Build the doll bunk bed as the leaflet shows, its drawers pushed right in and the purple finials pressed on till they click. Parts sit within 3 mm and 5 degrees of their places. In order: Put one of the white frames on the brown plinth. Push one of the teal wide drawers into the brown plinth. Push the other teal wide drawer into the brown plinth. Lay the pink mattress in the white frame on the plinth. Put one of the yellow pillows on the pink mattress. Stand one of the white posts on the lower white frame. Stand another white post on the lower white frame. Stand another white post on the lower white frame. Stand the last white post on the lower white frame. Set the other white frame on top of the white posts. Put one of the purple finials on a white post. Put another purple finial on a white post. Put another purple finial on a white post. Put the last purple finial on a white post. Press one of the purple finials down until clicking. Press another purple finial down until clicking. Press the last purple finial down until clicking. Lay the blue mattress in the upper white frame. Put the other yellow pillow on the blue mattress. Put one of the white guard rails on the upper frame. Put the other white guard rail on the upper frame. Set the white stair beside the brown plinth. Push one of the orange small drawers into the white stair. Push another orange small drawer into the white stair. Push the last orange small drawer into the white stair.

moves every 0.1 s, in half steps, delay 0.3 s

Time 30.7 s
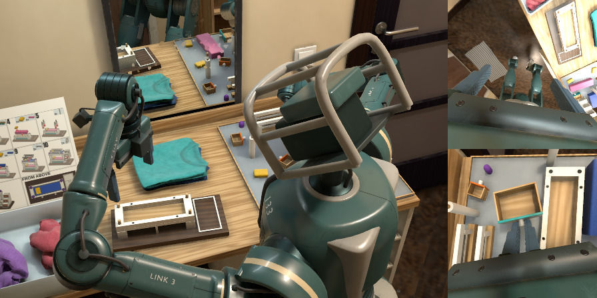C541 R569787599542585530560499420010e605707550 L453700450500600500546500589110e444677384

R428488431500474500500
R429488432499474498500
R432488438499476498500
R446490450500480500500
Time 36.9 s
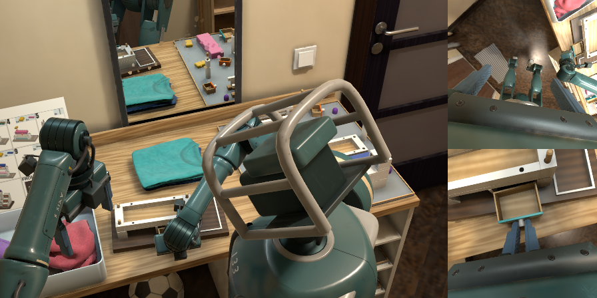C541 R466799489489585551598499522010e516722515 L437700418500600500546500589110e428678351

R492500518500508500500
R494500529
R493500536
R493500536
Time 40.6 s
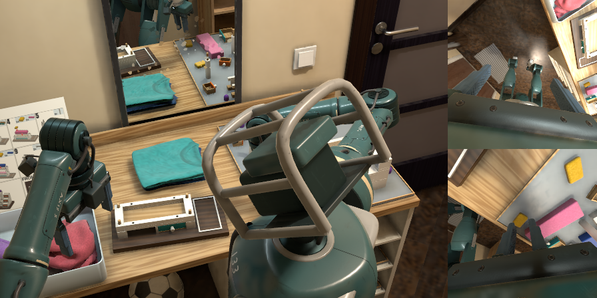C541 R534781527518598496525499597024e594706515 L437700418501600500546500589110e428678351

R615506503503456468500
R600520505505460472500
R576540505503464477500
R547552505503474485500
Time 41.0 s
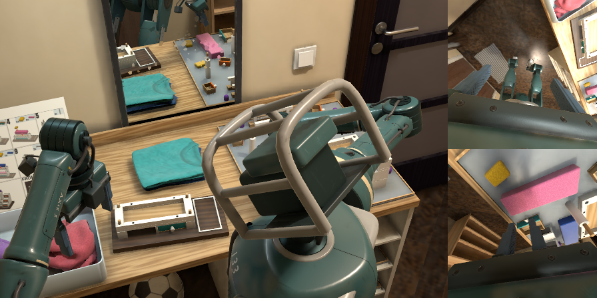C541 R563781528541591506487499599024e608705504 L437700418500600500546500589110e428677351

R520552502502488492500
R504536502
R500516500
R499504498500500500500
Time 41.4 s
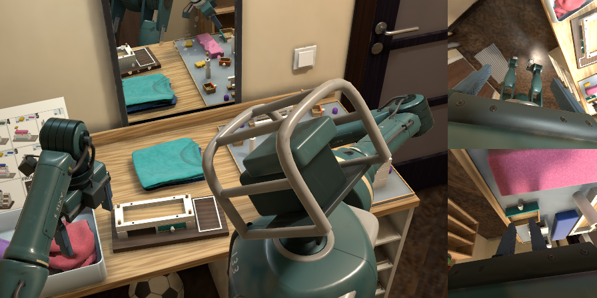C541 R575791530550585517469500595024e608702504 L437700418500600500546500589110e428677351

hold
hold
hold
R499514503500500500504
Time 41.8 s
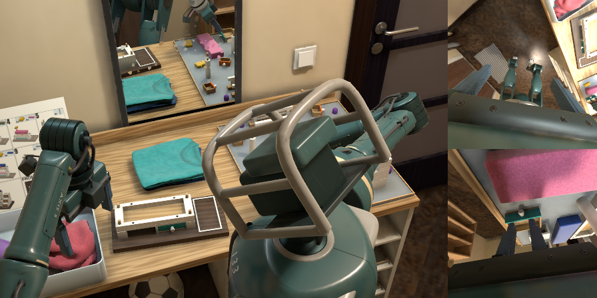C541 R575793529550585517468500595024e606703506 L437700418500600500546500589110e428677351

R499530503e489510513
R501534502
R498528501
R500524500
R500520500
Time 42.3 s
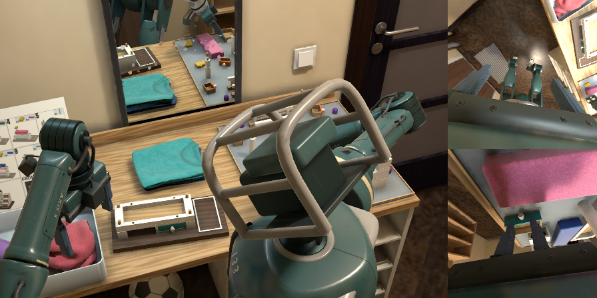C541 R575797530550585517468500595028e604704508 L437700418500600500546500589110e428677351

R500512500
hold
hold
hold
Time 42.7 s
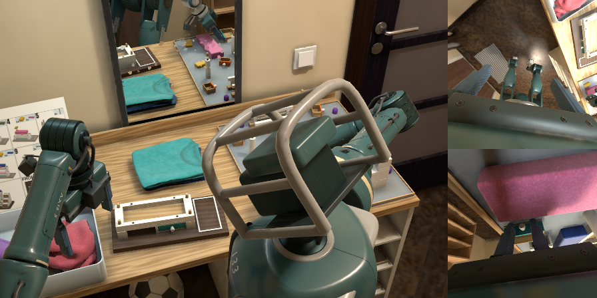C541 R575802530550585517468500595028e601705510 L437700418500600500546500589110e428677351

hold
R500500500501500502472
hold
hold
hold
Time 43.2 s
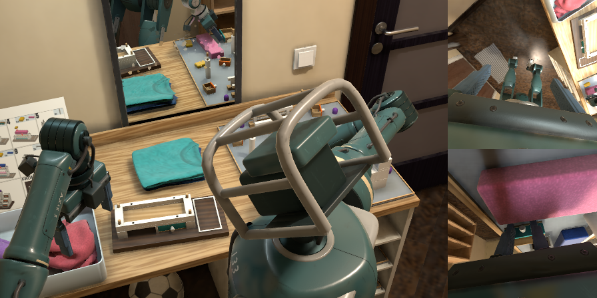C541 R575802530550585517468499595028e602704510 L437700418500600500546500589110e428677351

hold
hold
R500496500
R500480500
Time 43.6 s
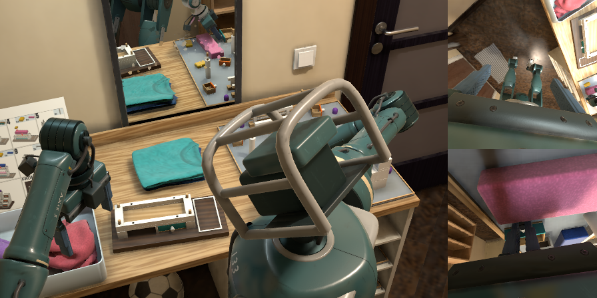C541 R575802530549585517468499595010e602704510 L437700418500600500546500589110e428677351

R500462500
R501454502
R500458500
R500474500
hold
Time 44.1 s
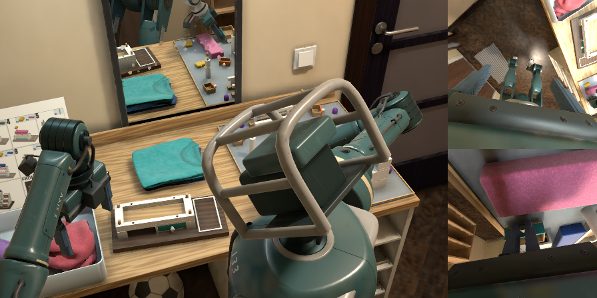C541 R575797530549585517468499595010e606703506 L437700418500600500546500589110e428677351

hold
hold
hold
R473496497500492500500
